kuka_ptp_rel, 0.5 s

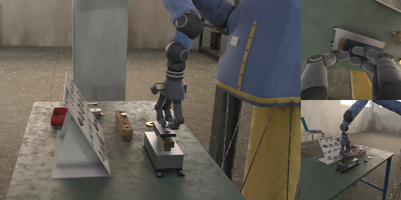R joints 118 -13 -119 95 -56 25 -75, 629 275 150, 1 -7 -100, 3 -100 7, 3, tips 0 -15 159, 15 13 161, -15 8 158. Torso joints 726. Base. Camera 1184 1356 604, -39 -88 -29, -92 39 5

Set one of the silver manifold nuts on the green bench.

PTP_REL {A1 0.55, A2 0.23, A3 0.42, A4 0.14, A5 -0.29, A6 0.50, A7 -0.06}
GRIP(0.0)
